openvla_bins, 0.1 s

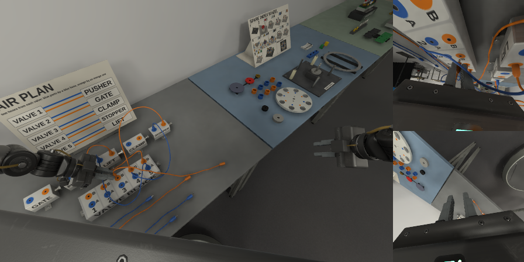R 399 59 580, -22 15 96, -7 98 -17, 22. L -337 175 707, 70 34 63, -15 -80 58, 11. Base. Camera 751, 0 -59 -81

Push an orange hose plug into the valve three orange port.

128 128 128 128 128 128 52 128 129 130 128 128 128 1 128 128 128
